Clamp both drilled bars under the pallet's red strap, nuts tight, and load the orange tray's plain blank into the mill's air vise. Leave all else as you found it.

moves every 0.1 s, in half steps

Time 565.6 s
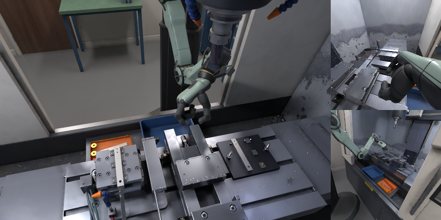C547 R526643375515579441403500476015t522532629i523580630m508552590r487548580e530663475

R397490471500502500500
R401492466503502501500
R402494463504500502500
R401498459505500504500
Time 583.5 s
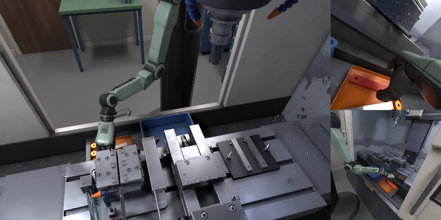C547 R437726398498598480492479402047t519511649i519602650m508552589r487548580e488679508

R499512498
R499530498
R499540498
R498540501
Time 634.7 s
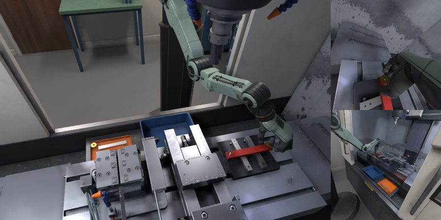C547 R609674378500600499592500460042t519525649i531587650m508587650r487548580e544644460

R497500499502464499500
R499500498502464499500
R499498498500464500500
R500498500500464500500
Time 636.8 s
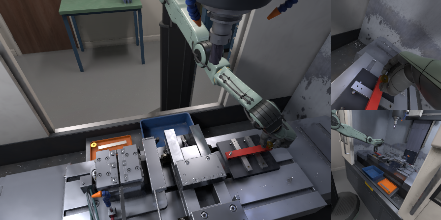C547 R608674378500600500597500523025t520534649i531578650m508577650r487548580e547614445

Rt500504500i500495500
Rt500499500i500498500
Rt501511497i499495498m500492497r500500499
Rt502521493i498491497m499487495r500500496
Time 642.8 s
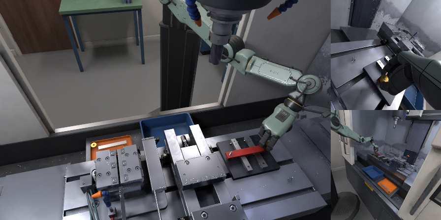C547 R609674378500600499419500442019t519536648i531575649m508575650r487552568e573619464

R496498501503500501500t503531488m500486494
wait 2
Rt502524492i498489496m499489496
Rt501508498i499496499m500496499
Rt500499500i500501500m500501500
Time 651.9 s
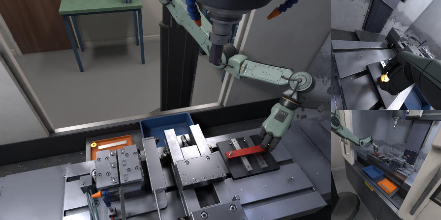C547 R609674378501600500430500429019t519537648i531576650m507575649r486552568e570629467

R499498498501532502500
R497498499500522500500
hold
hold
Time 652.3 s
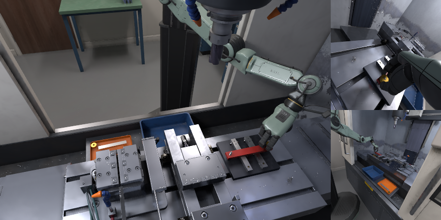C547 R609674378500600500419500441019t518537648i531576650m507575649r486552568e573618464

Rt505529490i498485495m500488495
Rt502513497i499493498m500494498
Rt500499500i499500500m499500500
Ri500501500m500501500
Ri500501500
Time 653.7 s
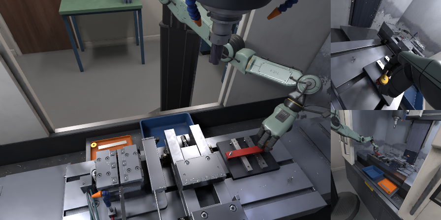C547 R609674378500600500419500441039t519527649i531585650m508584650r487549578e573618463

R500500500500476500500
R498500501500468500500
R498498501500464500500
R500500500500464500500
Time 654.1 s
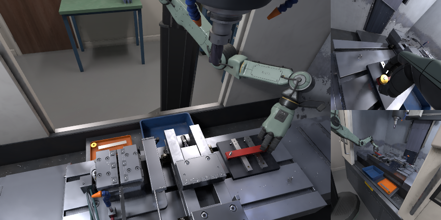C547 R609674378500600500435500424038t519527649i531585650m508584650r487549580e569631467

R500502500500464500500
R500502500500462500500
R498500501499462498500
R498500501499462498500
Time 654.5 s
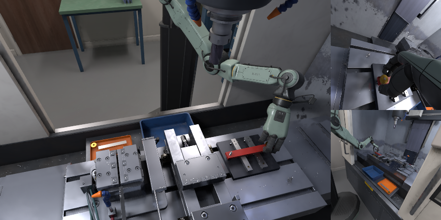C547 R609674378500600500459500409038t519527649i531585650m508584650r487549580e564641471

R498500501500464500500
R499500498500464500500
R502500499500462500500
R500500500502462499500
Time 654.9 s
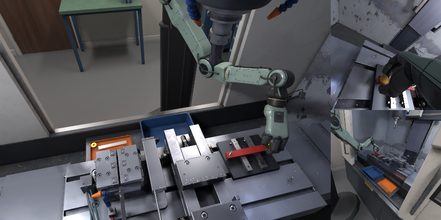C547 R609674378499600500491500400038t519527649i531585650m508584650r487549580e559647472

R498500501501464497500
R498500501499464498500
R498500501500462500500
R499498498500462500500
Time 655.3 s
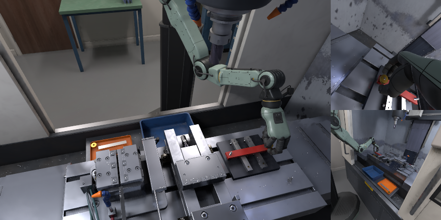C547 R609674378499600500520500402038t519527649i531585650m508584650r487549580e553650472

R500500500502464499500
R500502500502464499500
R500500500501462497500
R497500499501462497500
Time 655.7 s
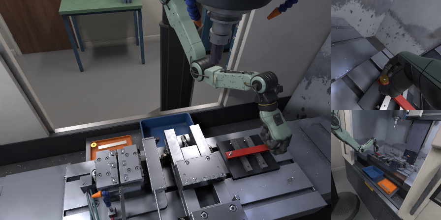C547 R609674378500600500544500410038t519527649i531585650m508584650r487549580e549651470

R497500499500462500500
R500498500500464500500
R500498500502464499500
R500500500502470499500
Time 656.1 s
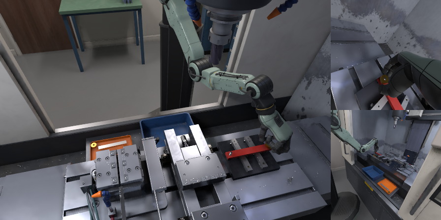C547 R608674378500600500570500429038t519527649i531585650m508584650r487549580e546649467

hold
hold
R498498501499500498500
hold
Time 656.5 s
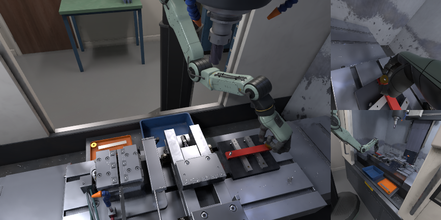C547 R609674378500600500573500432038t519527649i531585650m508584650r487549580e546649466

R499500498500500500500
hold
R500500500
Rt500504500i500497500m500497500
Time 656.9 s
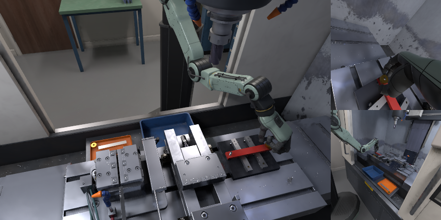C547 R609674378500600500573500432038t519527649i531585650m508584650r487549580e546649466

Rt500506500i500495500m500495500
Ri500495500m500495500
Rt500505500i500495500m500495500
Rt500505500i500495500m500495500
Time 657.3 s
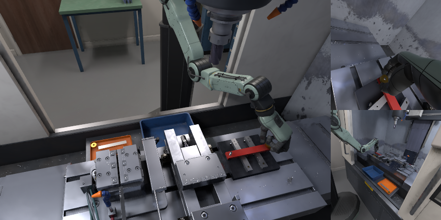C547 R609674378500600500573500432026t519534649i531578650m508578650r487549580e546649466

Ri500495500m500495500
Rt500504499i500498499m500498499
Rt502517495i499493498m500493497r500500498
Rt503528490i498487496m499487494r500500496
Rt503532488i498485495m499485494
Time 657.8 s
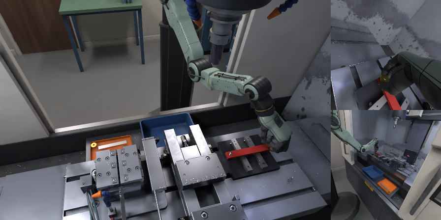C547 R608674378500600500573500432021t520537648i531576650m507576650r487549577e546649466

Rt503532488i497483494m499484493r500500497
R502498499500508500500t502525491i498487496m500487495r500500497
R502498499500522500500t502522493i498489497m501489496r500500497
R500500500500534500500t502524492i498488497r500500497
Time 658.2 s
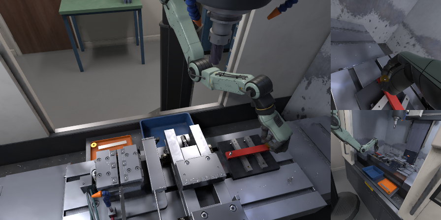C547 R609674378500600500565500424020t519536648i532575650m508576650r487549573e546650467

R500500500500538500500t503527491i497487496m500487495r500501497
R500500500500538500500t504530489i497485495m499485494r500501497
R500500500501538502500i497486495r500501497
R500500500499538503500t504522493i498489497m499489496r500501497
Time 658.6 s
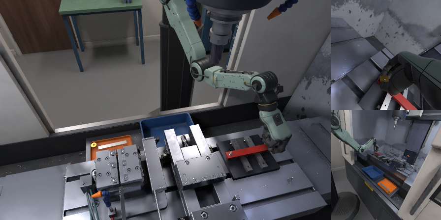C547 R609674378500600500539500408020t518537648i531575650m508576650r487550569e549651470

R500500500498538501500t504524492i498489496m499488495
R500500500500530500500r500502499
Rt504524492
Rt504522493m500489496
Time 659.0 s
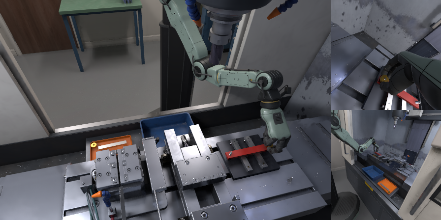C547 R609674378501600500523500403020t519536648i531575650m507576650r487552568e552651472

hold
hold
R499500498500518500500
R499500498500534500500
R500500500500538500500
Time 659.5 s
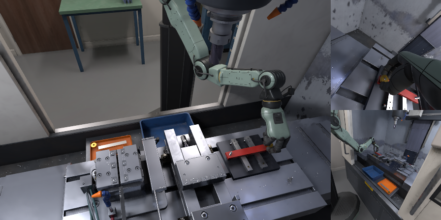C547 R609674378501600500511500401020t519536649i531575650m507576650r487552568e554650472

R500500500500538500500
R499500498499538503500
R500500500499538503500
R500498500500538500500
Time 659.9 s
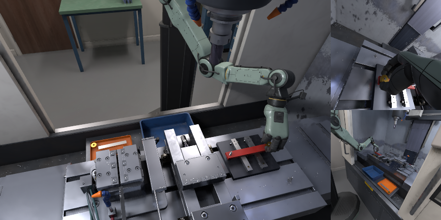C547 R609674378500600500481500402020t519536649i531575650m507576650r487552568e559646472

R497498499500534500500
R497498499500520500500
hold
Rt503525491m500489495
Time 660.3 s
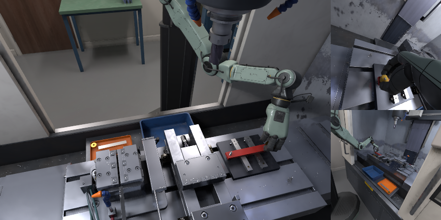C547 R609674378501600500465500406020t520536649i531575650m507575650r487552568e562643471

Rt503528490i497487496m500488494
R497500499500502500500t504532488i497484495m500485494
R497500499500516500500
R497498499501532502500
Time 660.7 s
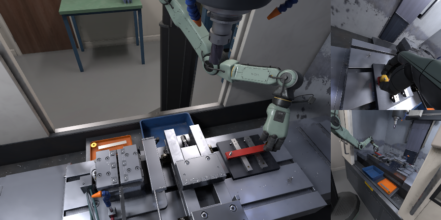C547 R609674378501600500457500410020t520536649i531575650m508575650r487552568e563641471

R499500498501538502500
R500500500500538500500t504529489i497486495m499487494
R498498501500536500500t504531488
R498500501500536500500t505532488i497485495m499486494
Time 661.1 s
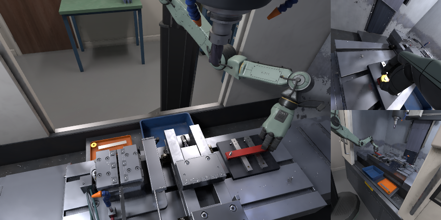C547 R609674378500600500433500426020t519536648i531575650m507575650r487552568e569632468

R497500499500536500500t504529489i497486495m500487494
R497498499501534502500t505532488i497485495m500486494
R497498499501522502500
R496498501500508500500
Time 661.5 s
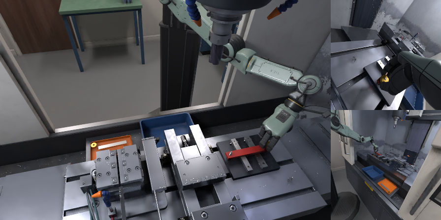C547 R609674378500600500419500441020t518536648i531575650m508575650r487552568e573618464

hold
hold
Rt503522493i498490497m500490496
Rt500505499i500498499m500498499
Rt500499500i500501500m500501500
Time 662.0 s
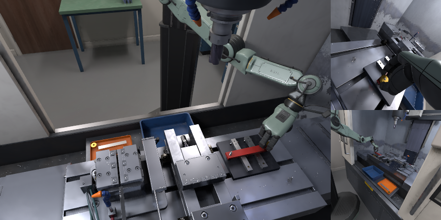C547 R609674378500600500419500441022t519535649i531576650m508576650r487552568e573618464

R498500501
Ri500501500m500501500
R500500500t500500499i500501500m500501500
Rt499498500i500504500m500504500
Rt500494500i499507500m500507500r500498504
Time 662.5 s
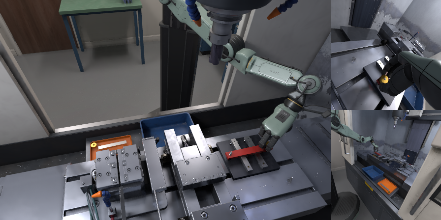C547 R609674378500600500419500441028t519532649i531579650m508579650r487552568e573618464

Rt500492500m500507500r500497507
Rt501496500i500504500r500497508
Rr500499507
R501500502
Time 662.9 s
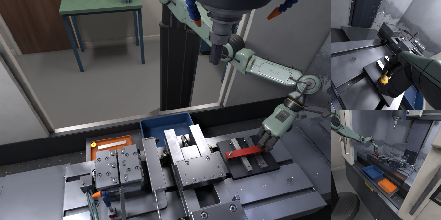C547 R609674378500600500419500441039t519527649i531584650m508585650r487549577e573618464

R501500502500496500500t500501500r500500503
R500500500500484500500
R499498498500472500500
R497500499500466500500
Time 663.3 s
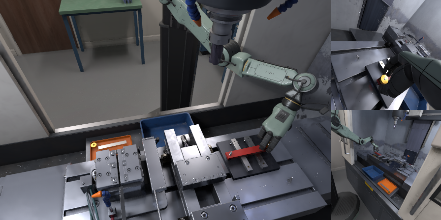C547 R609674378500600500429500429038t520527649i531585650m508585650r487549579e571626466

R498500501500464500500
R498502501500462500500
R500500500500462500500
R500500500500464500500
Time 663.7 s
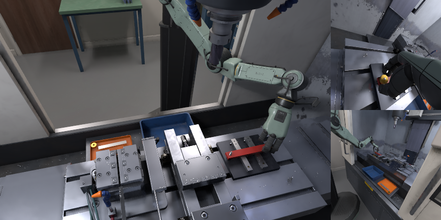C547 R609674378499600500453500412038t520527649i531585650m508585650r487549579e566637469

R500500500499464498500
R500500500501462497500
R498500501500462500500
R498500501500462500500
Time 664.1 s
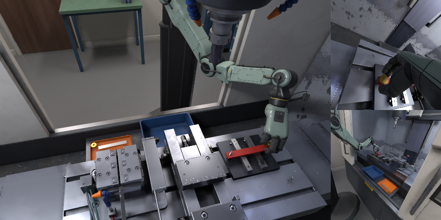C547 R609674378499600500481500402038t520527649i531585650m508585650r487549579e560645472

R500500500502462499500
R500500500500464500500
R500500500499464498500
R498502501501462497500
